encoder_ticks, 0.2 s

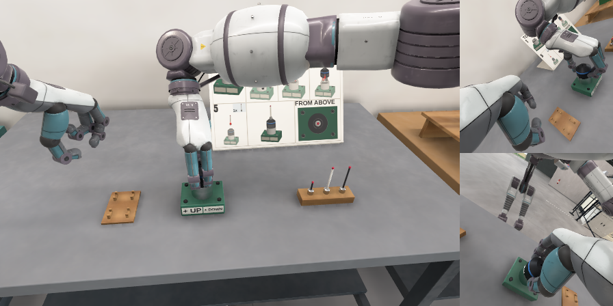R joints 109 9 -98 54 -55 96 67, 753 56 948, 1 -2 -100, -93 37 -1, 40, tips 21 26 153, 34 87 155, 9 87 154. L joints 91 49 -61 83 86 -64 -19, 839 268 1015, 0 0 -100, -68 73 0, 13, tips 24 -35 133, 26 -82 136, 9 -55 93. Torso joints 480. Camera 298 224 1343, 72 -38 -58, -46 -89 1
3284,2145,931,2662,1417,3140,2806,40,21,26,153,34,87,155,9,87,154,3082,2607,1348,2998,3028,1318,1826,13,24,-35,133,26,-82,136,9,-55,93,480

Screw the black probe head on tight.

3283,2250,940,2798,1445,2912,3104,25,25,60,144,32,70,150,8,72,149,3081,2607,1348,2998,3028,1317,1826,13,24,-34,134,26,-82,136,8,-55,93,480
